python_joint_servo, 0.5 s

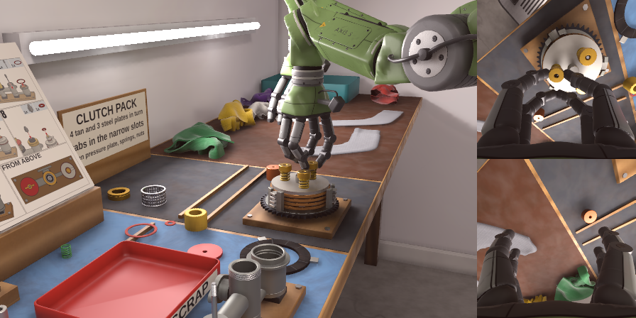R joints 23 -32 81 61 123 145 49, 416 -337 141, 0 0 -100, 63 78 0, 126, tips 18 -74 147, 18 74 146, -18 74 146, -18 -74 147. L joints -45 -23 82 41 45 -126 -42, 366 -91 103, -1 0 -100, 66 75 0, 18, tips 18 17 146, 18 -17 146, -18 -5 142, -18 6 142. Torso joints 774. Base. Camera 247 833 391, 25 -92 -29, -96 -26 -1
right.servo_j([0.393, -0.552, 1.422, 1.073, 2.140, 2.524, 0.855])
right.gripper.move(0.126)
right.move_thumb(0.018, -0.074, 0.147)
right.move_index(0.018, 0.074, 0.146)
right.move_middle(-0.018, 0.074, 0.146)
right.move_ring(-0.018, -0.074, 0.147)
left.servo_j([-0.789, -0.394, 1.437, 0.720, 0.783, -2.205, -0.729])
left.gripper.move(0.018)
left.move_thumb(0.018, 0.017, 0.146)
left.move_index(0.018, -0.017, 0.146)
left.move_middle(-0.018, -0.005, 0.142)
left.move_ring(-0.018, 0.006, 0.142)
torso.move(0.774)
base.move(0.000, 0.000, 0.000)

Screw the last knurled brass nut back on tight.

right.servo_j([0.393, -0.555, 1.423, 1.075, 2.140, 2.524, 0.855])
right.move_middle(-0.018, 0.073, 0.147)
left.servo_j([-0.834, -0.386, 1.322, 0.887, 0.844, -2.309, -1.663])
left.gripper.move(0.003)
left.move_thumb(0.018, 0.002, 0.139)
left.move_index(0.018, 0.005, 0.136)
left.move_middle(-0.018, 0.006, 0.137)
left.move_ring(-0.018, -0.005, 0.137)
